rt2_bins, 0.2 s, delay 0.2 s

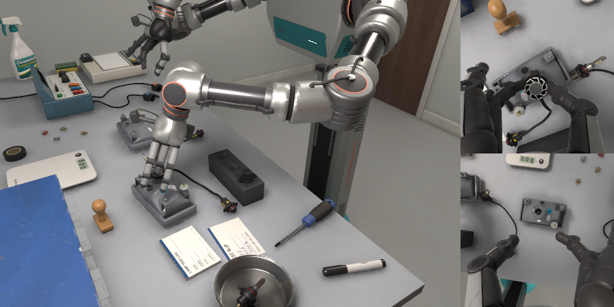R 576 -145 234, 41 10 -91, 23 -97 0, 56, tips 0 -38 145, 23 102 129, 0 36 147, -23 102 129. L 696 192 108, 35 -13 -93, -44 -90 -4, 25, tips 0 21 144, 23 -78 145, 0 -22 146, -23 -77 145. Camera 912 929 630, -42 -73 -55, -87 50 0

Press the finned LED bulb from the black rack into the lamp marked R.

0 128 128 128 128 128 128 140 128 128 128 128 128 128 128 128 128 128 128 128 128 128 128 128 128 128 193 128 130 128 128 128 128 128 127 128 128 128 128
